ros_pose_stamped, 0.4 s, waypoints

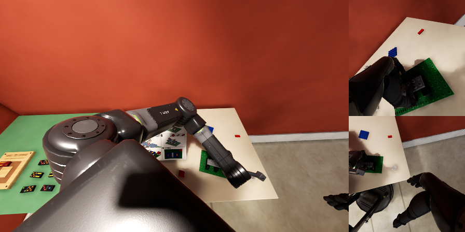R 333 -330 297, -57 29 -77, 81 8 -58, 96, tips 15 -12 123, 21 106 124, 4 106 125, -13 107 122, -28 104 102. L 362 -32 65, 0 -1 -100, -88 -47 0, 26, tips 16 -18 107, 16 -75 108, 6 -44 74, -10 -40 66, -21 -39 60. Base. Head 40 52. Camera 49 45 722, 47 40 -79, 64 -77 0
right_pose: {position: {x: 0.3327, y: -0.3301, z: 0.2973}, orientation: {x: -0.671, y: -0.658, z: 0.107, w: 0.324}}
right_gripper: {position: 0.0960}
right_thumb: {thumb_x: 0.0149, thumb_y: -0.0120, thumb_z: 0.1231}
right_index: {index_x: 0.0211, index_y: 0.1057, index_z: 0.1242}
right_middle: {middle_x: 0.0040, middle_y: 0.1063, middle_z: 0.1253}
right_ring: {ring_x: -0.0125, ring_y: 0.1067, ring_z: 0.1216}
right_little: {little_x: -0.0281, little_y: 0.1044, little_z: 0.1022}
left_pose: {position: {x: 0.3620, y: -0.0324, z: 0.0652}, orientation: {x: 0.858, y: -0.513, z: 0.003, w: 0.005}}
left_gripper: {position: 0.0261}
left_thumb: {thumb_x: 0.0163, thumb_y: -0.0181, thumb_z: 0.1072}
left_index: {index_x: 0.0165, index_y: -0.0748, index_z: 0.1080}
left_middle: {middle_x: 0.0057, middle_y: -0.0436, middle_z: 0.0742}
left_ring: {ring_x: -0.0099, ring_y: -0.0404, ring_z: 0.0663}
left_little: {little_x: -0.0211, little_y: -0.0387, little_z: 0.0599}
base: {forward: 0.0000, left: 0.0000, turn_left: 0.000}
head: {pan: 0.697, tilt: 0.908}

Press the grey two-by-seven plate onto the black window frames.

right_pose: {position: {x: 0.3328, y: -0.3300, z: 0.2973}, orientation: {x: -0.671, y: -0.658, z: 0.107, w: 0.323}}
left_pose: {position: {x: 0.3469, y: -0.0196, z: 0.0646}, orientation: {x: 0.848, y: -0.530, z: 0.000, w: 0.000}}
left_gripper: {position: 0.0092}
left_thumb: {thumb_x: 0.0177, thumb_y: -0.0303, thumb_z: 0.1065}
left_index: {index_x: 0.0174, index_y: -0.0632, index_z: 0.1078}
left_ring: {ring_x: -0.0099, ring_y: -0.0405, ring_z: 0.0664}
left_little: {little_x: -0.0209, little_y: -0.0386, little_z: 0.0598}
base: {forward: -0.0001, left: 0.0001, turn_left: 0.000}
